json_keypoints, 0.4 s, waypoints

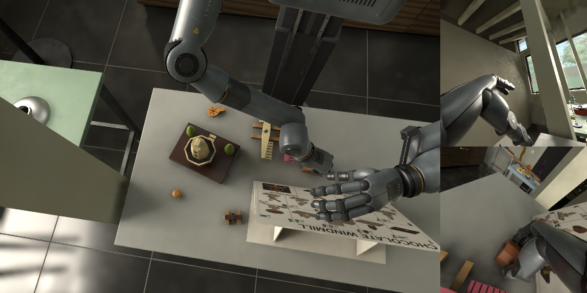R 339 124 20, -1 -1 -100, 5 100 -1, 41, tips 17 16 123, 26 74 125, 6 74 125, -13 41 63. L 491 82 360, 16 -83 -54, -62 35 -71, 96, tips 17 13 122, 29 -106 123, 6 -107 125, -18 -107 121. Base. Camera 647 -84 957, -29 -10 -95, -27 96 -2
{"right": {"points": [339.4, 124.9, 140.0, 337.3, 93.8, 20.2, 340.1, 154.5, 19.8], "thumb": [17.0, 16.5, 123.4], "index": [26.0, 73.9, 124.7], "middle": [5.6, 73.6, 124.7], "ring": [-13.2, 40.7, 63.5]}, "left": {"points": [472.0, 180.8, 425.1, 454.8, 101.6, 319.3, 526.5, 61.5, 401.2], "thumb": [16.9, 12.7, 121.9], "index": [29.1, -106.0, 123.5], "middle": [5.6, -107.0, 124.6], "ring": [-18.0, -107.0, 121.0]}, "base": [0.0, 0.0, 0.000]}

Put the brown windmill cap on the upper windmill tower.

{"right": {"points": [345.7, 113.4, 171.0, 344.5, 90.6, 50.9, 347.0, 136.6, 51.0], "thumb": [17.8, 35.9, 119.6], "index": [25.0, 63.7, 122.9], "middle": [5.6, 62.4, 121.8], "ring": [-13.2, 40.8, 59.4]}, "left": {"points": [471.3, 181.0, 425.6, 454.1, 101.9, 319.7, 525.8, 61.7, 401.6], "middle": [5.6, -106.9, 124.6]}, "base": [0.8, -0.1, 0.000]}
